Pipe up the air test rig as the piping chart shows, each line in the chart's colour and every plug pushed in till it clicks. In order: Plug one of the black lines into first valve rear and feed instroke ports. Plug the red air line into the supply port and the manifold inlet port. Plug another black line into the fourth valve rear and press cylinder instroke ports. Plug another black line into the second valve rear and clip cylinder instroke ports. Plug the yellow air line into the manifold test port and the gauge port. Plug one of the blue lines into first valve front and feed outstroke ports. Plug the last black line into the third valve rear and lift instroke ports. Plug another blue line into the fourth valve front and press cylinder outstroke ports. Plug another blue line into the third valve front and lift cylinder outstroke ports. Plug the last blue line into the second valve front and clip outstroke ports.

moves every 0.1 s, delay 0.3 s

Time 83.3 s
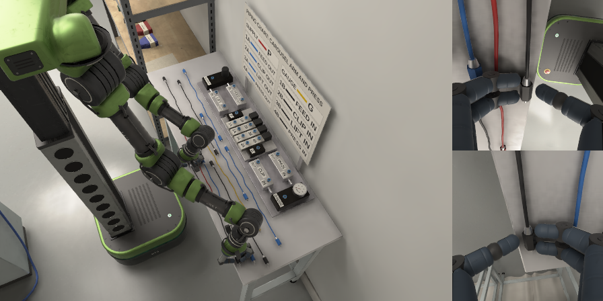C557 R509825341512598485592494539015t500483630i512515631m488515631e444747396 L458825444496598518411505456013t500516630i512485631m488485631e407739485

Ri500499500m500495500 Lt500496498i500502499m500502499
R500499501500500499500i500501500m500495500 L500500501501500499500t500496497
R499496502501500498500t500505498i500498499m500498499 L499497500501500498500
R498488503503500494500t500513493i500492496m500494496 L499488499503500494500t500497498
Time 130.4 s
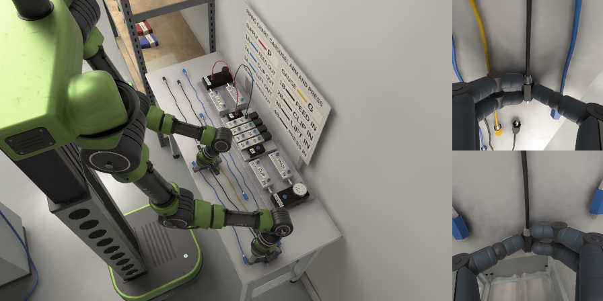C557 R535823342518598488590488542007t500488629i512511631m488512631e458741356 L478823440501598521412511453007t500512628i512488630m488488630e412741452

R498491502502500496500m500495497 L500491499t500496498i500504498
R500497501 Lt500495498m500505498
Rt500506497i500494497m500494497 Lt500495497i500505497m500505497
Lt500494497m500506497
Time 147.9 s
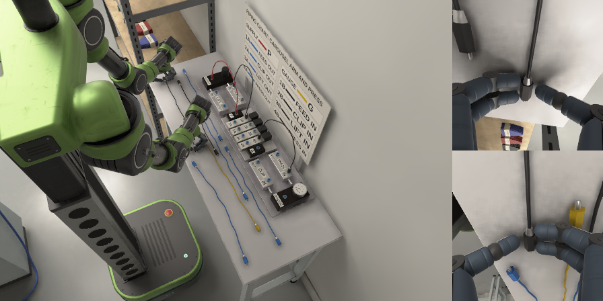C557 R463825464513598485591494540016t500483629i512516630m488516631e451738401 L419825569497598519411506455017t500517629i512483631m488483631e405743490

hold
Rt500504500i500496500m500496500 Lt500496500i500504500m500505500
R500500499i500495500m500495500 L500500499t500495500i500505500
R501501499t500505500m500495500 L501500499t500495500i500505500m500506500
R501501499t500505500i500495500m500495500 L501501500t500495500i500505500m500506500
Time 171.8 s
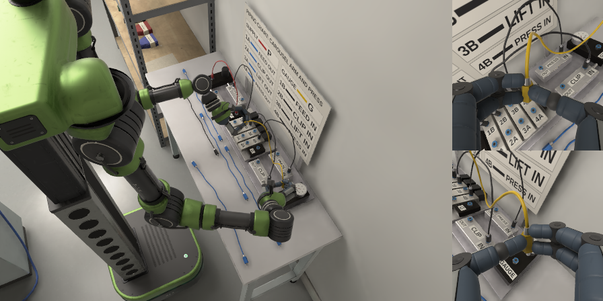C557 R551770396547531582586466463003t500491627i512510631m488511631e455734354 L523770459589544495481528406003t500509626i512489631m488489631e393736456

R509492508520506506500 L516494500489492482500
R505496505513504504500t500509495i500489492m500485488 L508498501492494488500
Rt500507497i500490493m500487489
L500500501
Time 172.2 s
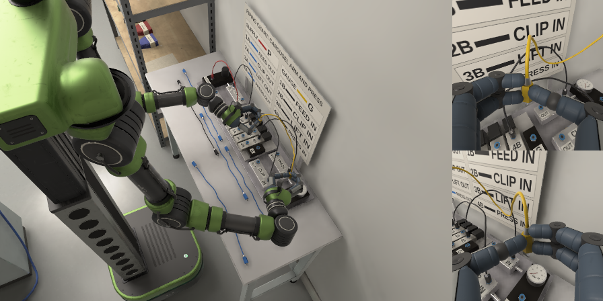C557 R556765400553510584585486449003t500491627i512510631m488511631e459733353 L533765458598519500497514401003t500509626i512489631m488489631e396736457

hold
hold
hold
hold
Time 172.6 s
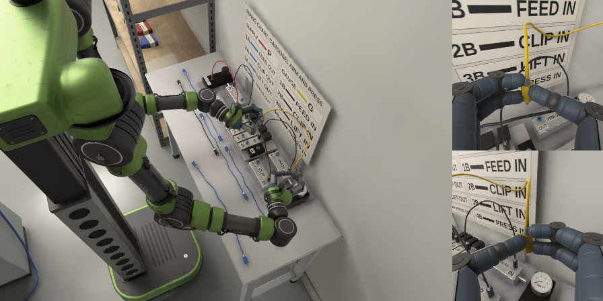C557 R557765401554506584584491447003t500490627i512510631m488511631e460733353 L534765458599514502501511401003t500509626i512489631m488489631e396736457

hold
hold
R499499501
hold
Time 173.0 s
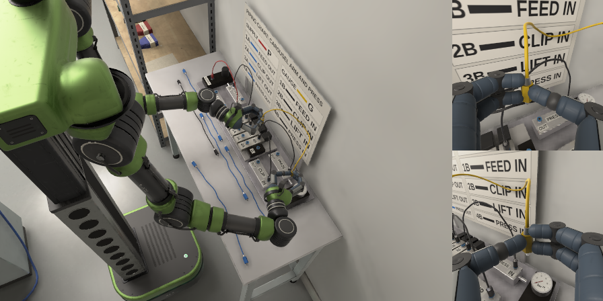C557 R557765401554506584584491447003t500490628i512510631m488511631e460733353 L534765458599514502501511401003t500509626i512489631m488489631e396736457

hold
R499499500
R499500500 L499501500
R499506500e501507500 L499507500e501507500
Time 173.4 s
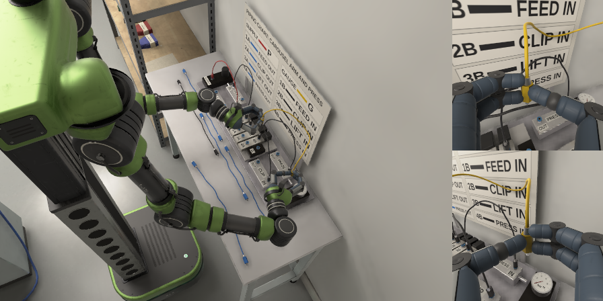C557 R557765401554506584584491447003t500490628i512510631m488511631e460733353 L534765458599514502501511401003t500509626i512489631m488489631e396736457

R499515500t500507498m500486488e501516500 L499515500e501516500
R499524500e501524500 L499524500e501524500
R499531500e502527500 L499531500e502528500
R499533500e502528500 L499533500e502528501
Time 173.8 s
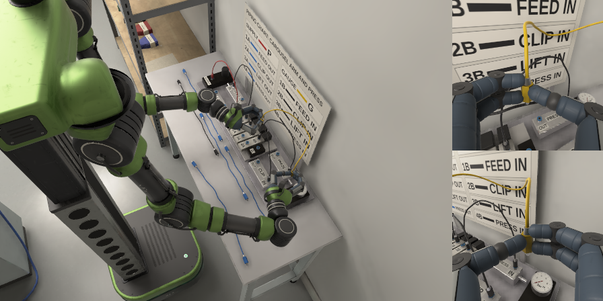C557 R557767401554507584584491447003t500490628i512510631m488511631e460735353 L534767458599514502501511401003t500509626i512489631m488489631e396737457

R499531500e502528500 L499531500e502528500
R499528500e501528500 L499528500e501528500
R499527500e501528500 L499527500e501528500
R498527500e501528500 L498528500e501528500
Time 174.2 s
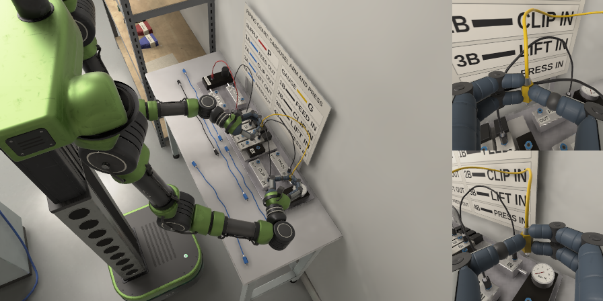C557 R557778401554506584584491447004t500489629i512510631m488511631e461744353 L534778458599514502501511401003t500509626i512489631m488489631e397746457

R499527500e500528500 L499527500e501528500
R499524500e499528500 L499524500e500528500
R499518500e498527500 L499518500e499526500
hold
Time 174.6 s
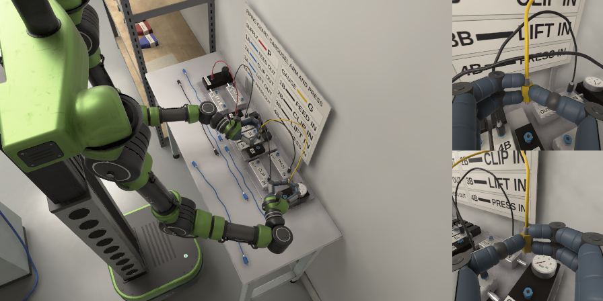C557 R557786401554506584584491447004t500489629i512510631m488511631e461753353 L534786458599514502501511401003t500509626i512489631m488489631e397755457

hold
hold
hold
hold
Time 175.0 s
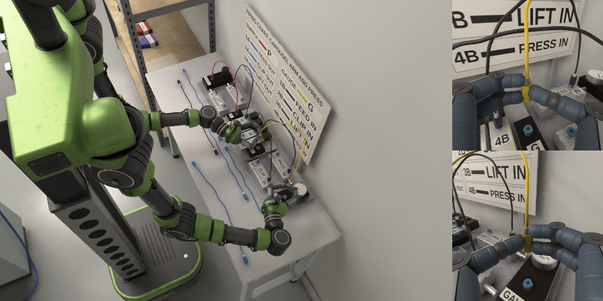C557 R557791401554507584584491447004t500489629i512510631m488511631e460759353 L534791458599514502501511401003t500509626i512489631m488489631e396762457

hold
R499507500501500500500 L499507501500500498500
R499515500502500500500 L499515501500500497500
R499525499503500500500 L498526501500500496500
R500531499503500499500 L499531500500500495500
R499532499 L499532500
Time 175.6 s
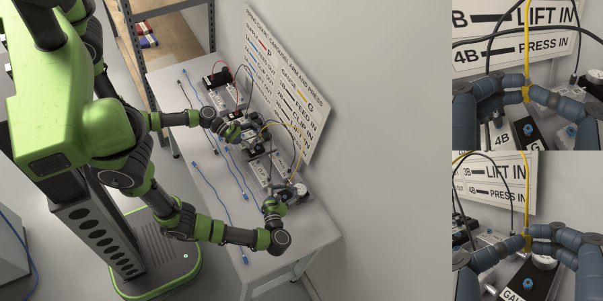C557 R557792401554506584584491447004t500489629i512510631m488511631e461759353 L534792458599513502501511401003t500509626i512489631m488489631e397762457

R499529500 L499529500
R498523500 L498523500
R498518500 L498518500
R498515500 L498516500
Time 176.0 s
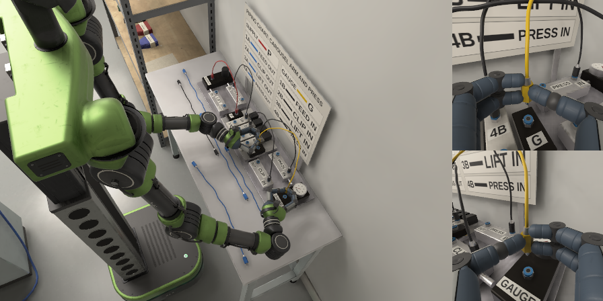C557 R557801401554503584584492446004t500489629i512510631m488511631e467757353 L534801458600508502501511401003t500509626i512489631m488489631e401761458

R499513500 L498514500
R499512500t500509496 L498512501
R498512500t500511494i500488493m500485487 L498512501
Rt500513492i500487491m500483485
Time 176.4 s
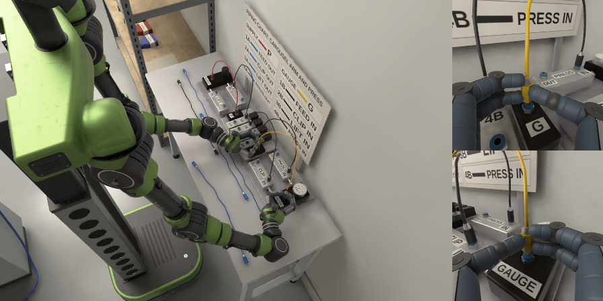C557 R557807401554502584584492446004t500489629i512510630m488511631e471756352 L534807458600508502501511401003t500509626i512489631m488489631e403761458

R499508500t500514492
hold
Rt500516487m500486492
hold
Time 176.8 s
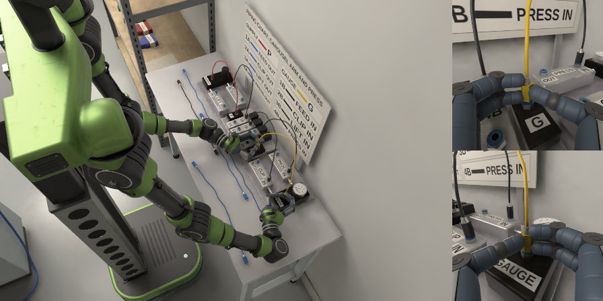C557 R557809401554502584584492446004t500489629i512510630m488511630e473755352 L534809458600507502501511401003t500509626i512489631m488489631e405761459

hold
R499503500 L498502501
R498499500 L499499500
hold
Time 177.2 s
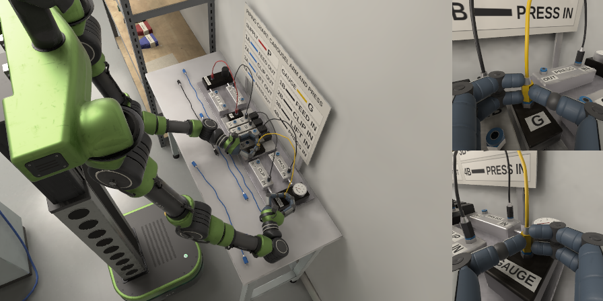C557 R557809401554502584584491446004t500490628i512510630m488511631e473755352 L534809458600507502501511401003t500509627i512489631m488489631e405761459

L499498500
hold
hold
R499499499
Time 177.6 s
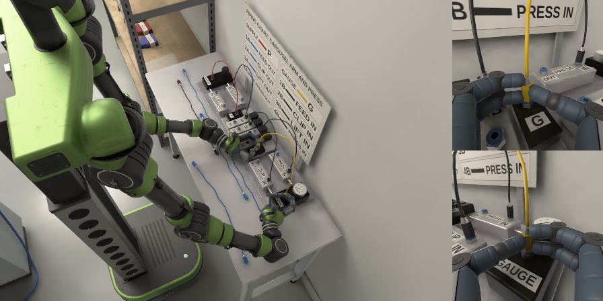C557 R557809401554503584584492446003t500490627i512510630m488511631e472756352 L534809458600508502501510401003t500509626i512489631m488489631e404761458

hold
Rt500508495i500493496m500492495 Lt500487491i500513491m500513491
Rt500501500i500499500m500499500 L499499501t500496497i500505495m500505495
Rt500498500i500501500m500502500 Lt500506502i500496499m500496499
Rt500497500i500503500m500503500 Lt500510503i500493499m500492499
